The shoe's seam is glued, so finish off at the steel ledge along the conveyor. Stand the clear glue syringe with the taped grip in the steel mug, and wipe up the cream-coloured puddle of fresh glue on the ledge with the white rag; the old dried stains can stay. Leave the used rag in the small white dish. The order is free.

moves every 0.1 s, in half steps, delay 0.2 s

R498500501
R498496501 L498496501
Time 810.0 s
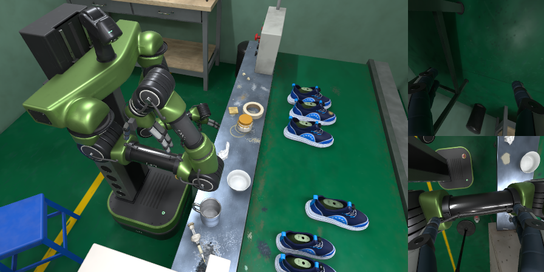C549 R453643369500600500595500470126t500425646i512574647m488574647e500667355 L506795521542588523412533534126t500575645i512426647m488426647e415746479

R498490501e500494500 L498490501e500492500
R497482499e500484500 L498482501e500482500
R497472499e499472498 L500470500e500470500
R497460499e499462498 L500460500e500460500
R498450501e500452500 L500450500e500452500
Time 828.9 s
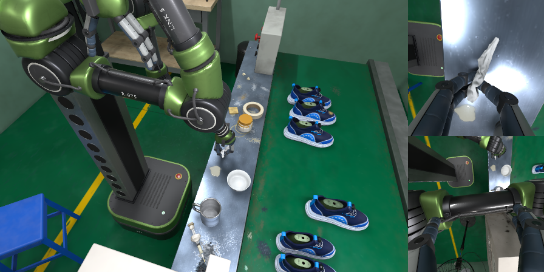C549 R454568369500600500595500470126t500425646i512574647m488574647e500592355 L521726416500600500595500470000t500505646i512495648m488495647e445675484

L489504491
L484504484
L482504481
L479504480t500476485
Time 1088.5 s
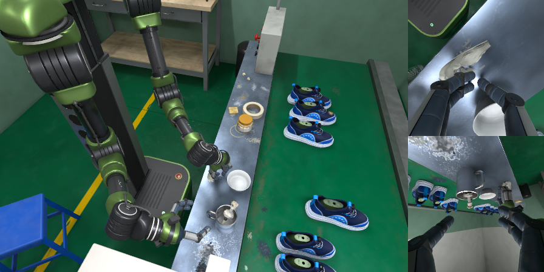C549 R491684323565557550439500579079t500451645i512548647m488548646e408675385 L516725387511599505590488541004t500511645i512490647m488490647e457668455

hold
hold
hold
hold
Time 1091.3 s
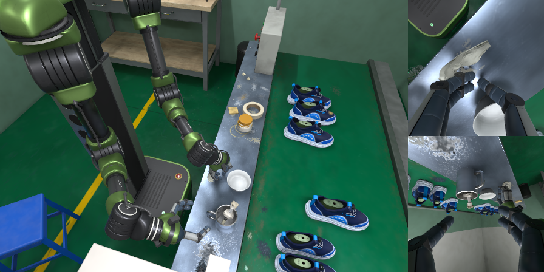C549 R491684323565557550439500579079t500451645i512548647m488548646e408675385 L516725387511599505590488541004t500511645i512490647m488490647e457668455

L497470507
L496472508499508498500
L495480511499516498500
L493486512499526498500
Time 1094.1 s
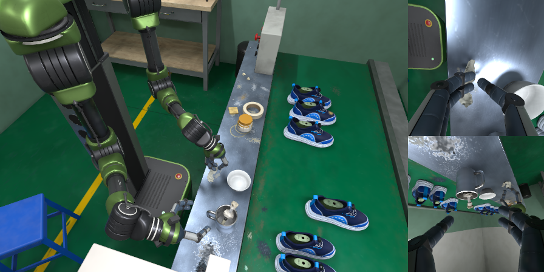C549 R491684324565557550439500579079t500451645i512548647m488548646e408675385 L512723395512599496595487470004t500511645i512490647m488490647e447675478

L498514501
L498512501501500502500
L498510501
hold
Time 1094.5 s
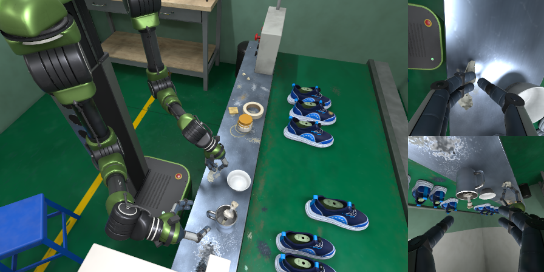C549 R491684324565557550439500579079t500451645i512548647m488548646e408675385 L512725395512599496595487470004t500511645i512490647m488490647e447675478

L499504503
L499504503
hold
Lm500499500
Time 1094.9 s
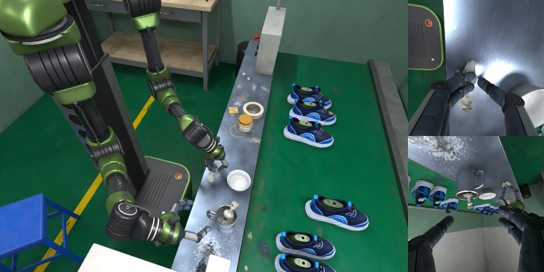C549 R491684324565557550439500579079t500451645i512548647m488548646e408675385 L512726395511599497595488470003t500511645i512490647m488490647e447675478

Li500499500
hold
hold
L500502500500496500500
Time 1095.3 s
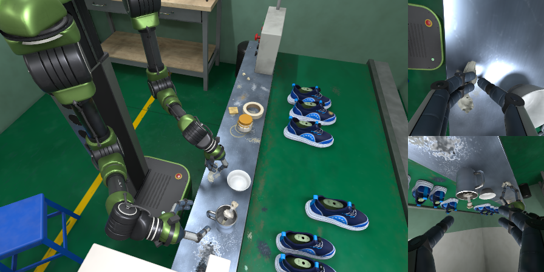C549 R491684324565557550439500579079t500451645i512548647m488548646e408675385 L512726395511599496595488470003t500511645i512491646m488491646e447675478

L502502499500488500500
L503500498499482498500m500499501
L504500495499478498500
L504500495500476500500
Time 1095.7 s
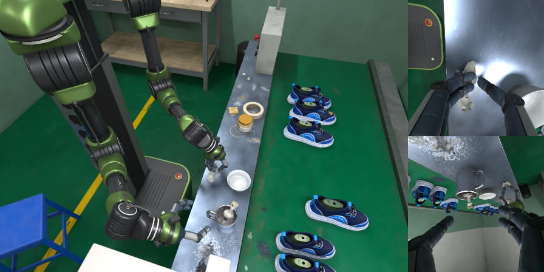C549 R491684324565557550439500579079t500451645i512548647m488548646e408675385 L512726395511599497596488473004t500511645i512490646m488490646e448674477

L503500493500476500500m500499501
L504500495500474500500
L504500495500474500500
L504500495500474500500i500499501
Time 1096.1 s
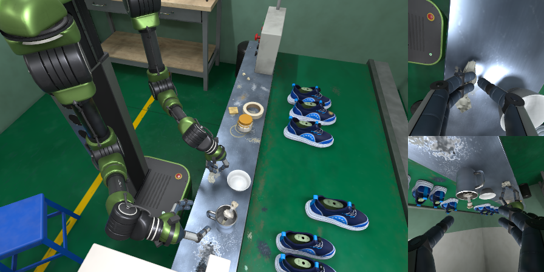C549 R491684324565557550439500579079t500451645i512548647m488548646e408675385 L513726394512599498598488485004t500511645i512490646m488490646e449674474

L504500495500476500500
L504500495500476500500i500501500
L506500494499476498500i500500499
L506500494499476498500i500500499
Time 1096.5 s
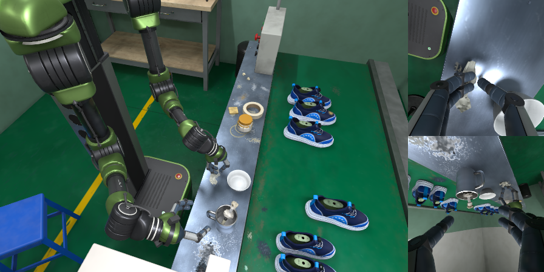C549 R491684324565557550439500579079t500451645i512548647m488548646e408675385 L514726393512599499599488498004t500511645i512490647m488490647e451673470

L504500495500474500500i500499500
L503500493500474500500
L504500495500476500500
L502500496502480499500
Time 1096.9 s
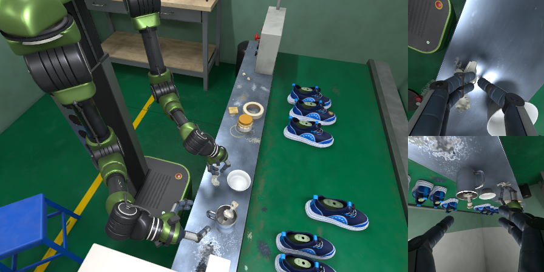C549 R491684324565557550439500579079t500451645i512548647m488548646e408675385 L515726392512599501598488513004t500511645i512490646m488490647e452672467

hold
L497500499
hold
L496502501
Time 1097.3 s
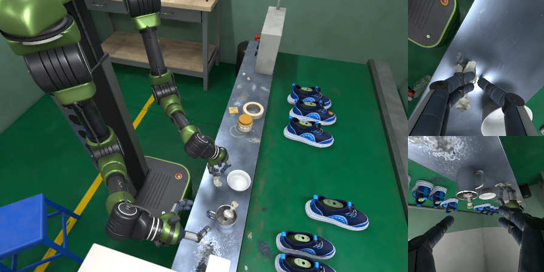C549 R491684323565557550439500579079t500451645i512548647m488548646e408675385 L515726391512599502597488521004t500511645i512490646m488490647e454672464

Lm500498500
L496500501
L496500501
L494500499m500497501
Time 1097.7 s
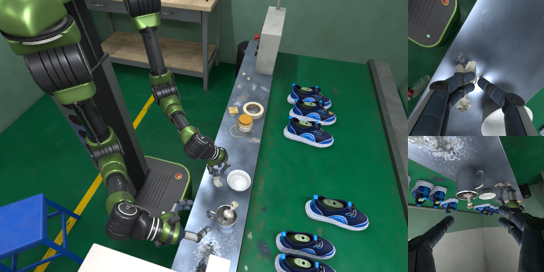C549 R491684324565557550439500579079t500451645i512548647m488548646e408675385 L514726391512599503597488522003t500511645i512490646m488491646e453672464

hold
L496502501
L497502499i500499501
L496502498
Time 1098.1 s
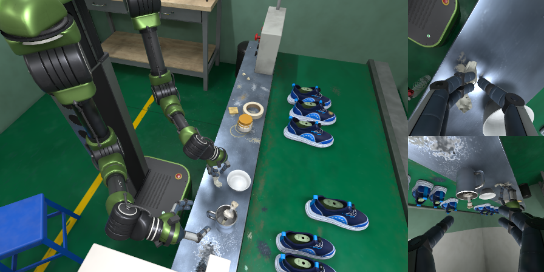C549 R491684324565557550439500579079t500451645i512548647m488548646e408675385 L514726391512599503597488522003t500511645i512490646m488491646e453672464

L496500498m500497502
L496500498
Lm500496502
L498502497i500498501
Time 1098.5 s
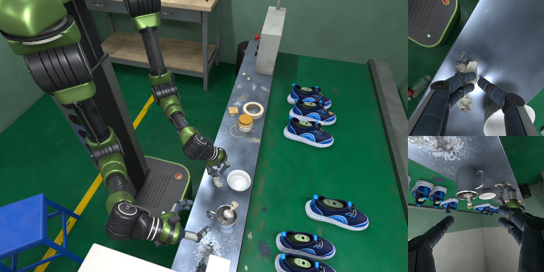C549 R491684324565557550439500579079t500451645i512548647m488548646e408675385 L514726390512599503597488522003t500511645i512491646m488491646e453671463

hold
L498500497i500497501
L498500497
Lm500495502
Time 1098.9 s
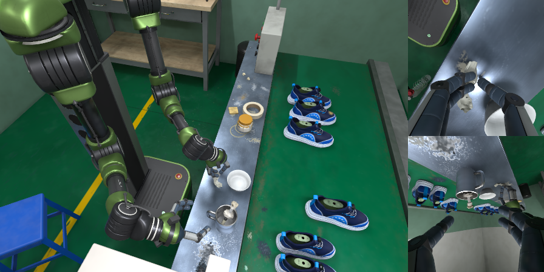C549 R491684324565557550439500579079t500451645i512548647m488548646e408675385 L513726390512599503597488522003t500511645i512491646m488491646e453671463

L501502497
L501502497i500498501
L501500497
hold
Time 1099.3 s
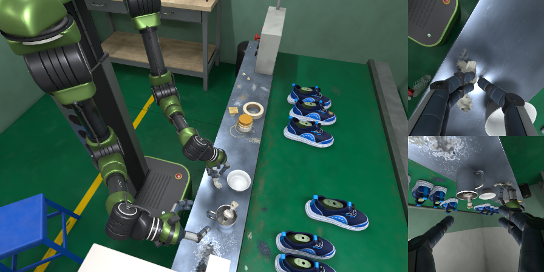C549 R491684324565557550439500579079t500451645i512548647m488548646e408675385 L513726389512599503597488522004t500511645i512490647m488490647e454671462

L502502499
L502502499
Lm500497501
L503500501
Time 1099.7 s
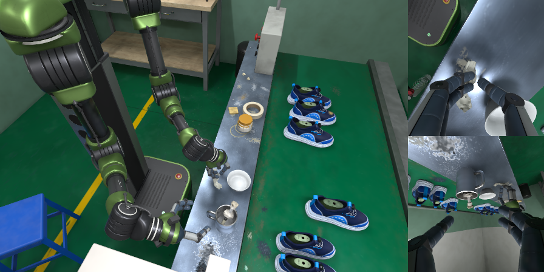C549 R491684324565557550439500579079t500451645i512548647m488548646e408675385 L514726389512599503597488522005t500511645i512489647m488489647e454671462

L503500501m500498501
L503500501
L503502501i500500501m500499501
L503502501i500501500
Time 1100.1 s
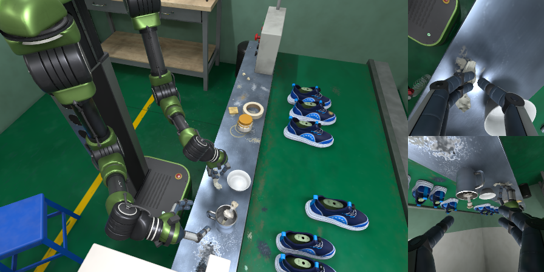C549 R491684324565557550439500579079t500451645i512548647m488548646e408675385 L514726388512599503597488522005t500511645i512489647m488488647e454671461

L504500502
L504500502m500501500
L504500502i500500499
L504500502i500501499
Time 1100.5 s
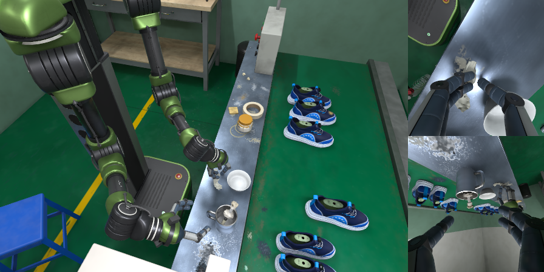C549 R491684324565557550439500579079t500451645i512548647m488548646e408675385 L515726388512599503597488522005t500511645i512489647m488488647e454671461

L504500502
L505500504
Lm500500499
L503500505m500501499
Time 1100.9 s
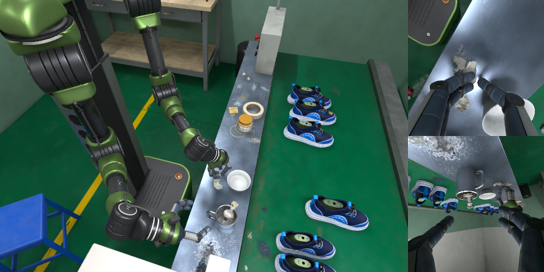C549 R491684323565557550439500579079t500451645i512548647m488548646e408675385 L515726388512599503597488522004t500511645i512490647m488489647e455671461

hold
L502498506
L502500506
hold
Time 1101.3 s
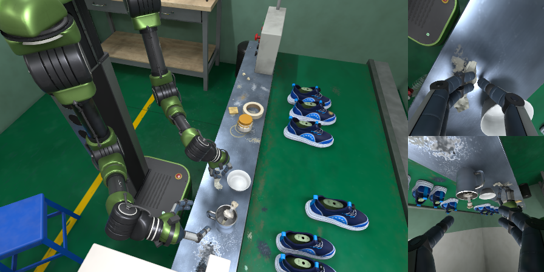C549 R491684323565557550439500579079t500451645i512548647m488548646e408675385 L516726389512599503597488522004t500511645i512490646m488490646e455671461

hold
hold
hold
L500500500
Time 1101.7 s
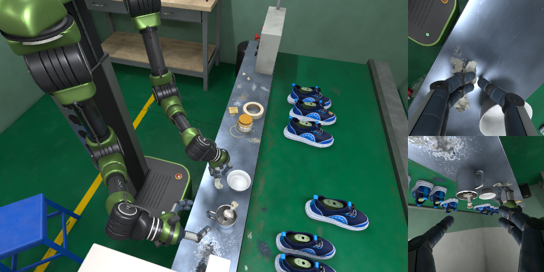C549 R491684324565557550439500579079t500451645i512548647m488548646e408675385 L516726389512599503597488522004t500511645i512490646m488490646e455671462

hold
L501500497m500500501
hold
hold
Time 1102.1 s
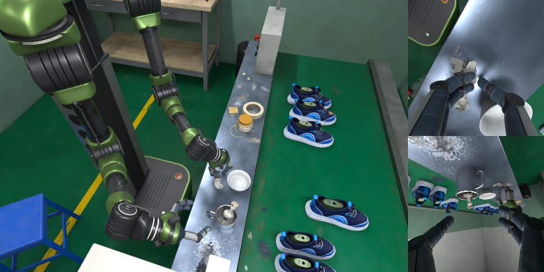C549 R491684324565557550439500579079t500451645i512548647m488548646e408675385 L516726389512599503597488522004t500511645i512490646m488490646e455671461

L500502500
L499502503
Lm500498501
L499500506
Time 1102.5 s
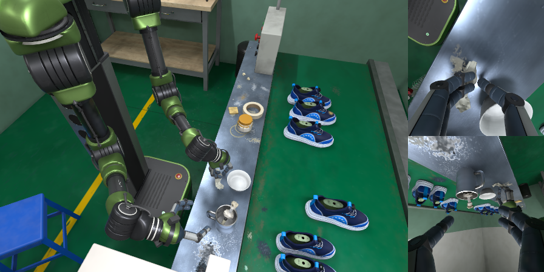C549 R491684324565557550439500579079t500451645i512548647m488548646e408675385 L516726388512599503597488522003t500511645i512490646m488491646e455671461

hold
L499500506500498500500i500499501
L499502506i500499500m500497501
hold
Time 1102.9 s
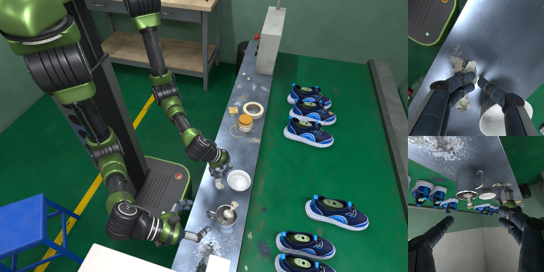C549 R491684323565557550439500579079t500451645i512548647m488548646e408675385 L516726389512599503597488522003t500511645i512490646m488491647e455671461

L499502506
L499500506
L497500507m500497501
hold
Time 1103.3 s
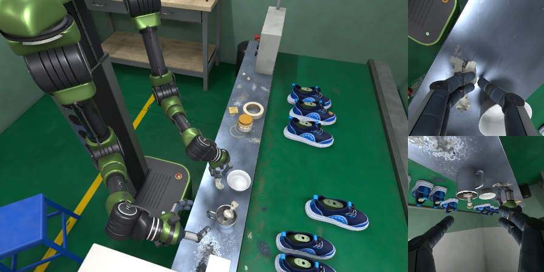C549 R491684323565557550439500579079t500451645i512548647m488548646e408675385 L516726389512599502597488523004t500511645i512490646m488491646e455671461

L496502505
Lm500497501
hold
L498502504
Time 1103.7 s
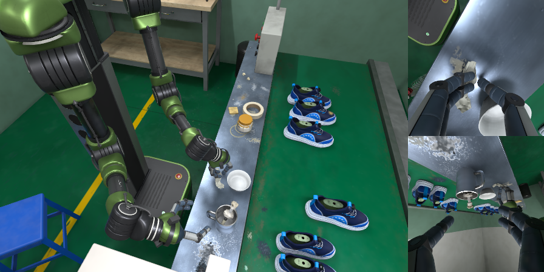C549 R491684324565557550439500579079t500451645i512548647m488548646e408675385 L516726389512599503597488523004t500511645i512490646m488491646e455671462

L496500505i500500501
hold
L496502505m500496501
hold
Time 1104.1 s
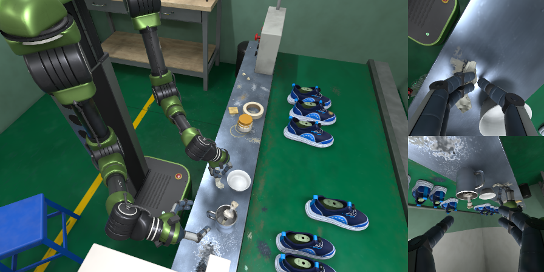C549 R491684324565557550439500579079t500451645i512548647m488548646e408675385 L516726390512599503597488523004t500511645i512490646m488490646e455671462

hold
L496502505
hold
L495502503i500498501m500497502
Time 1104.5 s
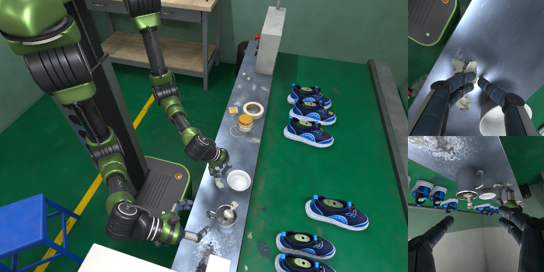C549 R491684324565557550439500579079t500451645i512548647m488548646e408675385 L516726390512599503597488523004t500511645i512491647m488490646e454671462

hold
hold
L495502503m500497502
Li500497500
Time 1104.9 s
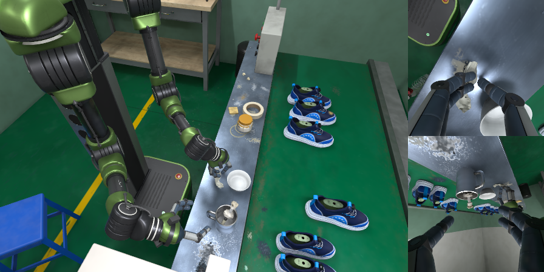C549 R491684324565557550439500579079t500451645i512548647m488548646e408675385 L515726390512599503597488523003t500511645i512491647m488490647e454671462

L495502503
hold
L497502502i500498501
L496502501
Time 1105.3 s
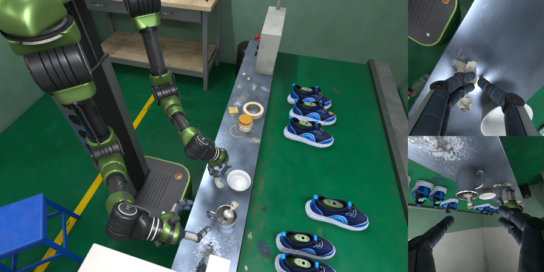C549 R491684323565557550439500579079t500451645i512548647m488548646e408675385 L515726390512599503597488523004t500511645i512489646m488491647e454671463

Li500499501m500495501
L496500501
hold
L496502501
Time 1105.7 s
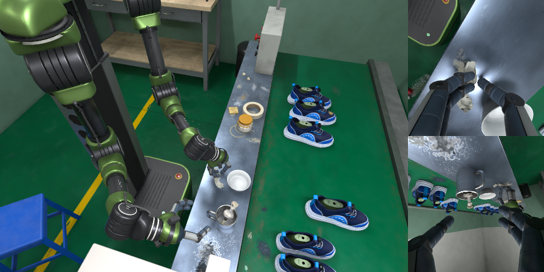C549 R491684324565557550439500579079t500451645i512548647m488548646e408675385 L515726390512599503597488523004t500511645i512490646m488491646e454671462

hold
L496502501
hold
L497500499
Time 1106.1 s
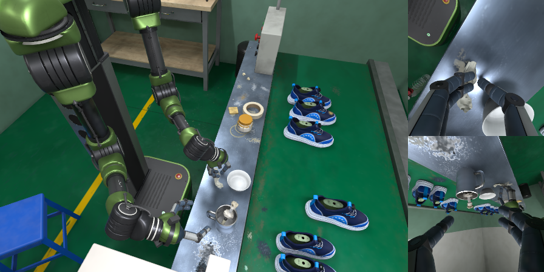C549 R491684324565557550439500579079t500451645i512548647m488548646e408675385 L514726390512599503597488523004t500511645i512490647m488490646e454671462

L497502499
hold
L497502499m500497502
L497500499
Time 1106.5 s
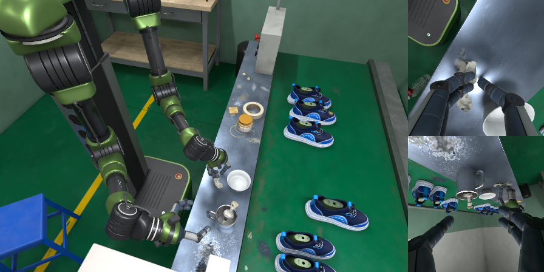C549 R491684324565557550439500579079t500451645i512548647m488548646e408675385 L514726389512599503597488523004t500511645i512490647m488489646e454671462

hold
L497502499
L497502499
L498502497
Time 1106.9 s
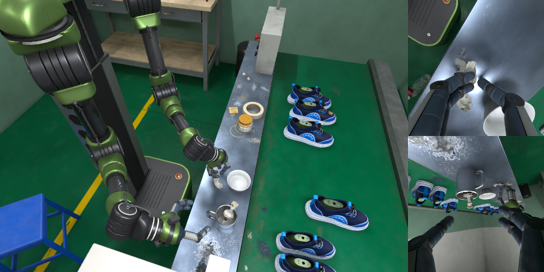C549 R491684324565557550439500579079t500451645i512548647m488548646e408675385 L514726389512599503597488523004t500511645i512489647m488490647e454671462

Li500499500m500497501
hold
L499500498
hold
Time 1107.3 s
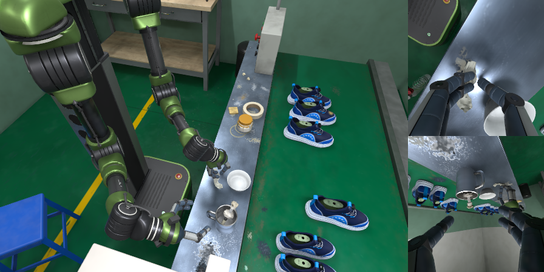C549 R491684324565557550439500579079t500451645i512548647m488548646e408675385 L514726389512599503597488523004t500511645i512489647m488490647e454671462

L499500498i500500501
hold
L499502498
hold
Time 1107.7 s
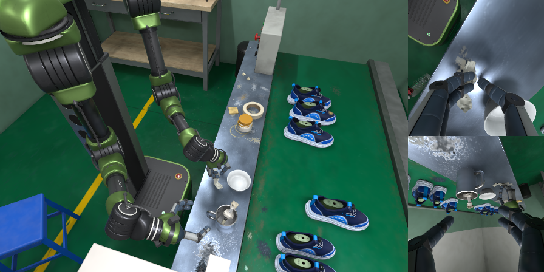C549 R491684324565557550439500579079t500451645i512548647m488548646e408675385 L514726388512599503597488523004t500511645i512489647m488490647e454671461

hold
Li500499500
hold
hold
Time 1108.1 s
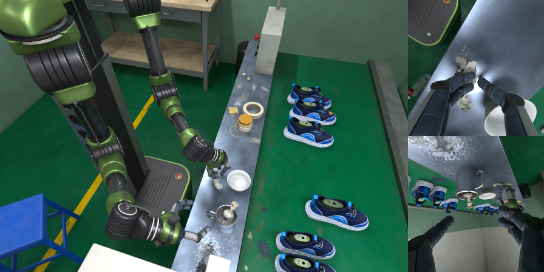C549 R491684324565557550439500579079t500451645i512548647m488548646e408675385 L514726388512599503597488523004t500511645i512490647m488490647e454671461

hold
L500500500
hold
hold
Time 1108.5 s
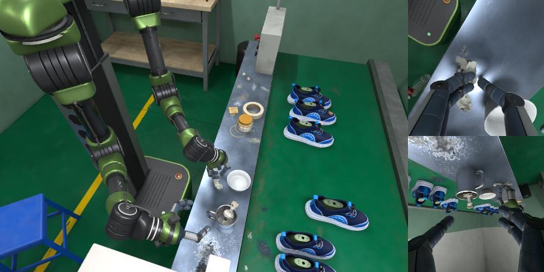C549 R491684324565557550439500579079t500451645i512548647m488548646e408675385 L514726388512599503597488523004t500511645i512490647m488490647e454671461

L502500499m500498501
hold
hold
L502500499
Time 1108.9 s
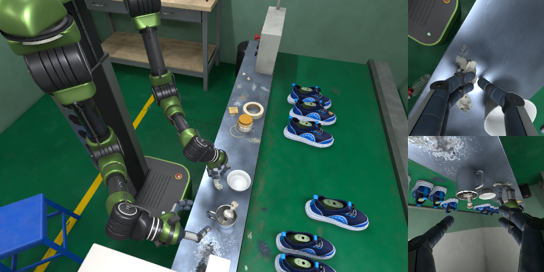C549 R491684324565557550439500579079t500451645i512548647m488548646e408675385 L514726388512599503597488523004t500511645i512490647m488490647e454671461

hold
L502500499
Li500500499
L502500499
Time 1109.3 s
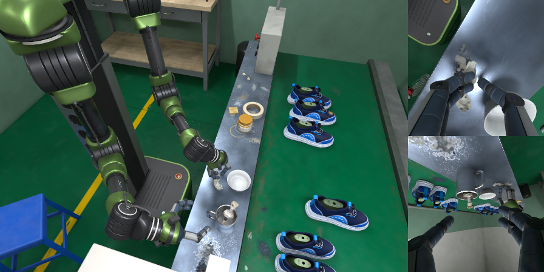C549 R491684324565557550439500579079t500451645i512548647m488548646e408675385 L514726388512599503597488523004t500511645i512490647m488490647e455671461

hold
Li500500501m500499500
L503500501i500500501
hold
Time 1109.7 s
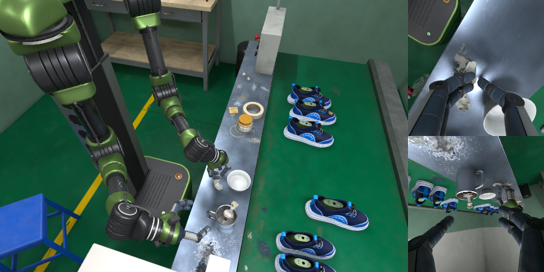C549 R491684324565557550439500579079t500451645i512548647m488548646e408675385 L515726388512599503597488523004t500511645i512490646m488489647e455670460

hold
L501500502
L501500502
hold
